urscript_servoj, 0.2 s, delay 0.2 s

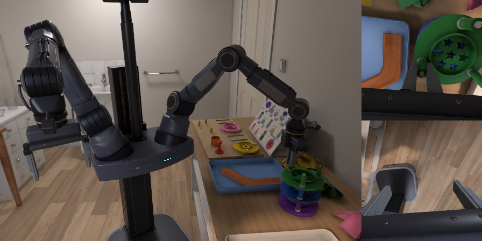R joints 3 9 -8 95 -19 73 -5, 410 -344 1099, 0 0 -100, 0 -100 0, 110. L joints 5 44 -34 76 6 56 34, 513 441 924, 0 0 -100, 91 -41 0, 14. Torso joints 548. Base. Camera 1019 -336 1410, -82 46 -34, 50 87 -3
servoj([0.0476, 0.1506, -0.1338, 1.6659, -0.3382, 1.2783, -0.0888]) # right
rq_move(0) # right
servoj([0.0842, 0.7628, -0.5973, 1.3201, 0.1128, 0.9770, 0.5925]) # left
rq_move(222) # left
set_torso([0.548])
set_base([0.000, 0.000, 0.0000])

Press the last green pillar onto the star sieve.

servoj([0.0473, 0.1521, -0.1336, 1.6641, -0.3382, 1.2793, -0.0884]) # right
servoj([0.0886, 0.7658, -0.5950, 1.3247, 0.1148, 0.9674, 0.5888]) # left
rq_move(187) # left
